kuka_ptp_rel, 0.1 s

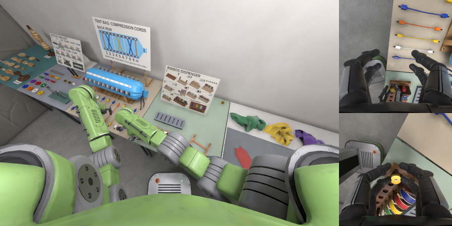R joints -53 20 52 12 31 -101 75, 399 227 66, 0 0 -100, 99 17 0, 16, tips 18 -16 147, 18 16 147, -18 19 147, -18 -18 147. L joints 28 -15 70 60 126 135 -95, 466 423 177, 10 13 -99, 96 -28 6, 69, tips 18 43 147, 18 -43 147, -18 -43 147, -18 43 147. Torso joints 795. Base. Head 0 57. Camera 103 3 808, 54 0 -84, 0 -100 0

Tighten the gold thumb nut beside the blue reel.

R: PTP_REL {A1 0.11, A2 0.45, A3 -0.05, A4 -0.70, A5 -0.14, A6 0.39, A7 3.64}
R: GRIP(15.9)
R: SET_middle({middle_x 0.0, middle_y -1.3, middle_z -1.0})
L: GRIP(69.7)
